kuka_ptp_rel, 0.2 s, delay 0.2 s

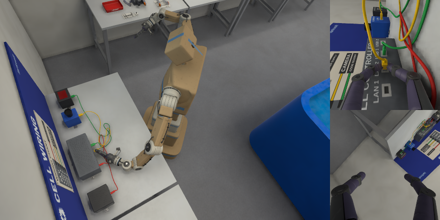R joints 54 77 -56 81 -42 41 13, 470 -400 1001, 50 74 -45, -30 64 71, 92, tips 0 -55 146, 0 54 147. L joints -4 59 -47 47 55 36 95, 395 598 852, 98 -15 -10, -11 -4 -99, 6, tips 0 11 145, 0 -11 145. Torso joints 503. Base. Camera 21 927 2276, 1 -49 -87, -95 -27 14

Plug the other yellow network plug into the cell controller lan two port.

R: GRIP(91.8)
L: PTP_REL {A1 0.40, A2 -0.45, A3 0.42, A4 -0.75, A5 -0.34, A6 0.57, A7 0.19}
L: GRIP(0.0)
